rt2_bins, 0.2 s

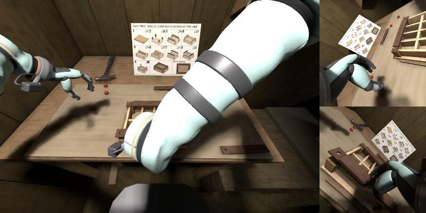R 322 31 119, 1 3 -100, 100 1 1, 25, tips 13 20 104, 18 57 106, 3 58 105. L 444 280 182, 0 0 -100, -87 50 0, 40, tips 13 -13 105, 18 -66 106, 3 -65 105. Base. Head 1 42. Camera 153 3 461, 63 1 -77, 1 -100 0

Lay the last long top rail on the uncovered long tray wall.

0 128 128 127 128 128 128 223 128 128 128 128 128 128 128 128 128 128 128 128 128 128 128 128 128 128 128 128 128 128 128 128 128 128 128 128 128 128
